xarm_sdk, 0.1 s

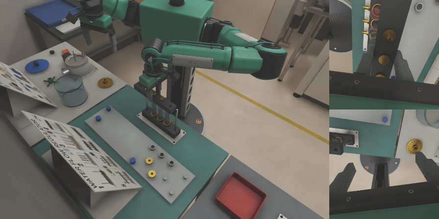R 481 -142 360, 0 0 -100, 0 -100 0, 110. L 508 102 210, 1 0 -100, 95 -31 1, 36. Camera 1052 388 826, -60 -26 -75, -42 91 2
right.set_servo_cartesian([480.6, -141.9, 360.0, -180.0, 0.1, 0.0])
right.set_gripper_position(850)
left.set_servo_cartesian([507.9, 102.0, 210.1, 179.5, -0.1, 72.1])
left.set_gripper_position(276)

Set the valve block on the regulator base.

right.set_servo_cartesian([480.3, -141.4, 360.0, -180.1, 0.1, 0.0])
left.set_servo_cartesian([490.1, 120.8, 212.2, 180.2, -0.1, 72.8])
left.set_gripper_position(11)
